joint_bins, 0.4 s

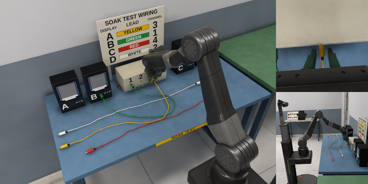R joints -7 40 78 -6 40 13, 690 -5 56, 39 -2 -92, -5 -100 0, 28. Torso joints 380. Base. Camera -248 545 881, 69 -33 -65, -47 -88 -5

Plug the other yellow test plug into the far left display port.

116 105 142 128 137 128 66 128 128 128 128
